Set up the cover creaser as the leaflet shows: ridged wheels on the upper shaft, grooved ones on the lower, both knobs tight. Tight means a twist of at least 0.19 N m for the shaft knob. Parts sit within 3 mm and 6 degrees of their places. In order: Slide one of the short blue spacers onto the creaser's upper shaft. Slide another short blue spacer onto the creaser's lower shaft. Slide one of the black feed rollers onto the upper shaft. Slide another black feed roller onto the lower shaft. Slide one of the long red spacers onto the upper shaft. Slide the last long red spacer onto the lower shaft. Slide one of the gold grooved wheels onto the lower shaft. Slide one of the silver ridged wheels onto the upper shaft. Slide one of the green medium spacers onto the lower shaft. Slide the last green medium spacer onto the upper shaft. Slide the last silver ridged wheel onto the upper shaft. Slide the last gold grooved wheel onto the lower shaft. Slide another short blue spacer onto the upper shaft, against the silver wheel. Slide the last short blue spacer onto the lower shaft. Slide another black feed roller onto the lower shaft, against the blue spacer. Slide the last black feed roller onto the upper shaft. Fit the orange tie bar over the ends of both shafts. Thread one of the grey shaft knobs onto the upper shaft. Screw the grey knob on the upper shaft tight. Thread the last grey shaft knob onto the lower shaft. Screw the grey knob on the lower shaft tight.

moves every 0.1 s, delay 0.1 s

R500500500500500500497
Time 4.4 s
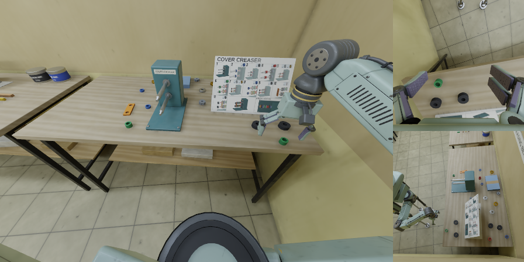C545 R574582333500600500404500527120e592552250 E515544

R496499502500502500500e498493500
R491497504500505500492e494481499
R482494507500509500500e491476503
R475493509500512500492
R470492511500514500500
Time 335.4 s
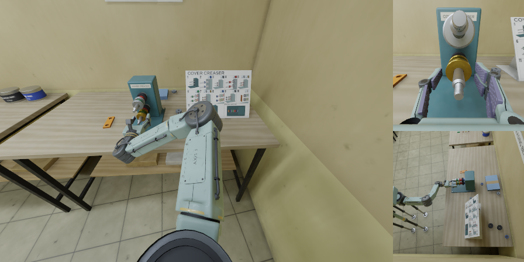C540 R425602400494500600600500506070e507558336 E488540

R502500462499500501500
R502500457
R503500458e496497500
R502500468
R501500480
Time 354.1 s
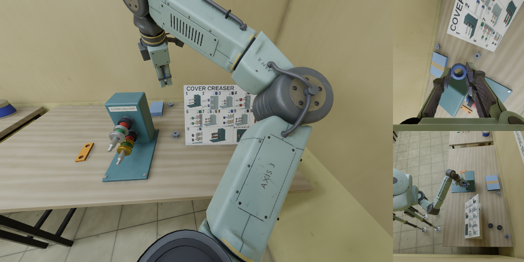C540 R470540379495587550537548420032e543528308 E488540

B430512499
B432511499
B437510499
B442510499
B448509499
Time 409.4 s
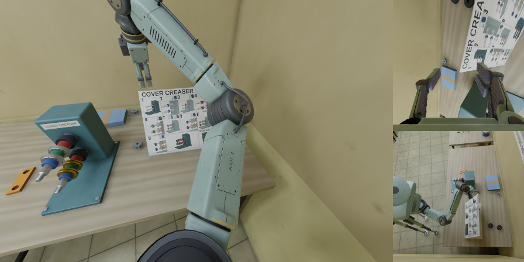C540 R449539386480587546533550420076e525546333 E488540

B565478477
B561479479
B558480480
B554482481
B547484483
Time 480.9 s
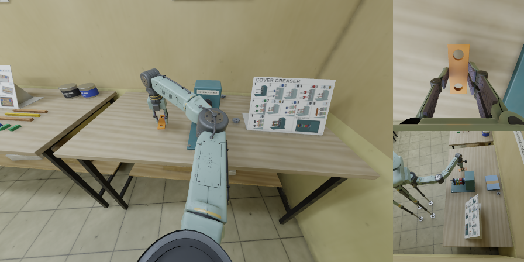C540 R450606406499598519600499507039e517563336 E488540

R489486487517500502500
R489485488516500502500
R489485487516500501500e515488493
R490485487516500501500
R491485486516500501500
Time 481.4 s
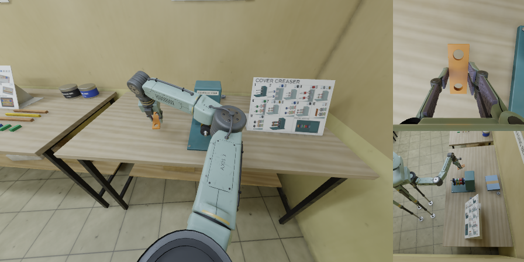C540 R445600400498589545600499506039e527558332 E488540

R491487487516500501500
R490488487516500501500
R490491487516500501500e505491495
R491493488516500501500
R492497489516500501500
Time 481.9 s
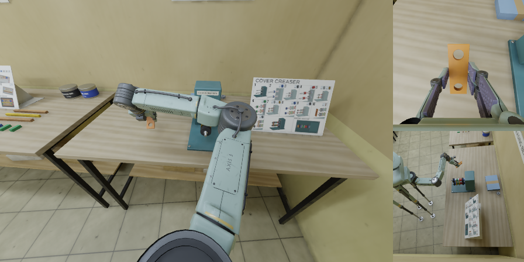C540 R440593393496573569600500506039e530554329 E488540

R492499489516500501500
R492500488516500501500
R492499488516500501500
R492499489516500501500
R492499489517500501500
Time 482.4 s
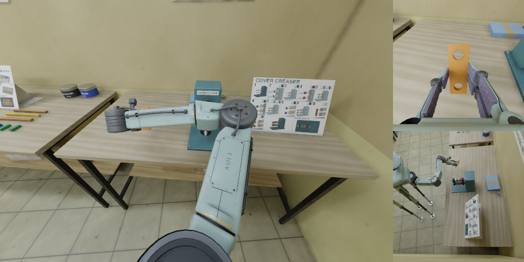C540 R436593387495550586600500506039e529554330 E488540

R492500488517500501500
R492499488516500501500
R493499488516500501500
R493499489516500501500e481500506
R492499489516500501500
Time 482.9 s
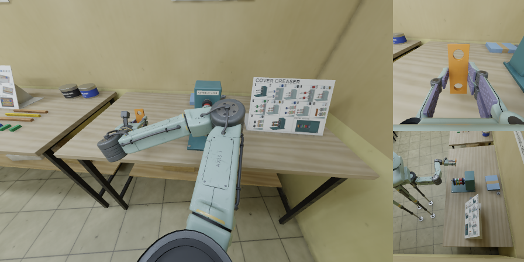C540 R432592381494522597600500507039e521554333 E488540

R493499489516500501500
R495500491512500501500
R497499494508500501500
R498499497
hold
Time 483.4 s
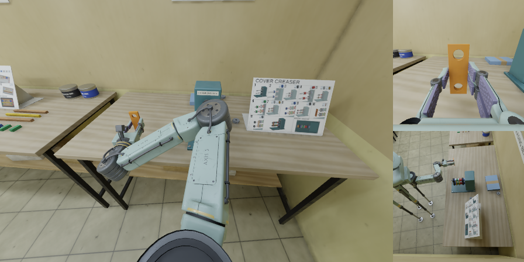C540 R429592376493501600600500507039e514556335 E488540

hold
B499499500
R500500500501500500500 B496496498
B490490496
B483483492
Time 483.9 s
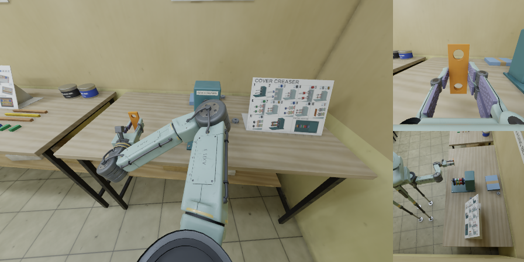C540 R429593376493500600600500507039e514556335 E488540

B476476489
B470469486
B466465485
B462461483
B459459482
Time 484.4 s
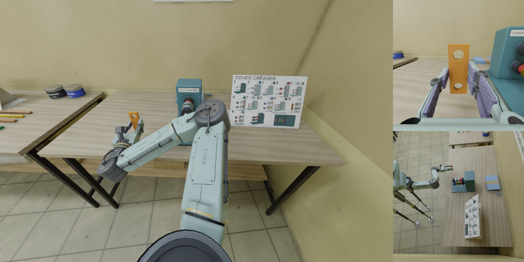C540 R429593376493500600600500507039e514556335 E488540

R501498499 B459459482
B460459482
B461461483
B465465485
B469469486
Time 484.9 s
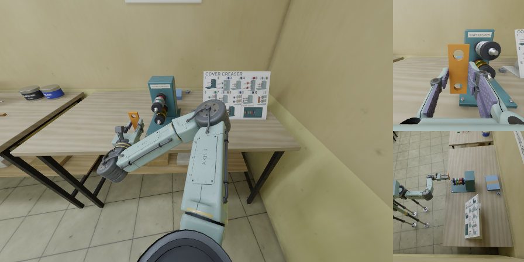C540 R429592376493500600600500507039e514556335 E488540

B475474489
B481480491
B488488495
hold
hold
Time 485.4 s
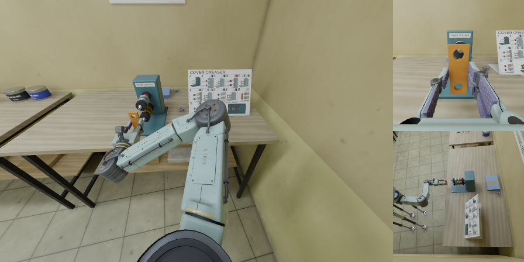C540 R429592376493500600600500507039e514556335 E488540

hold
hold
hold
hold
hold
hold
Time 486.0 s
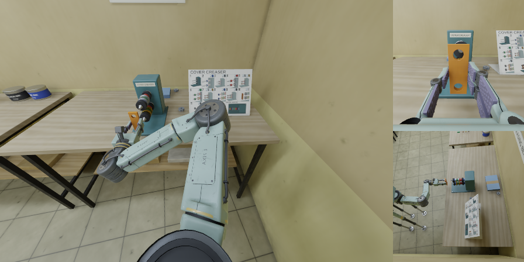C540 R429592376493500600600500507039e514556335 E488540

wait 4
R500499501
R500499504
R501499506
R501500506
R501500505
R501500506
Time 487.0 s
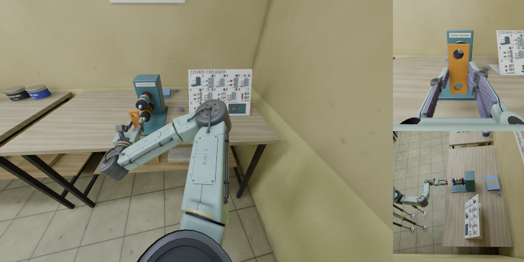C540 R429592379493500600600500507039e515556335 E488540

R501500506
R501500506
R501500506
R501500506
R501500506
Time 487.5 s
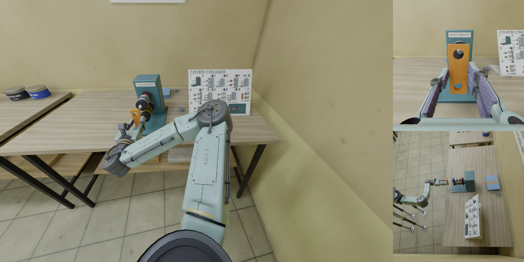C540 R430592382493500600600500507039e516556335 E488540

R501499506
R501499506
R501500506
R501500506
R501501506500501500500
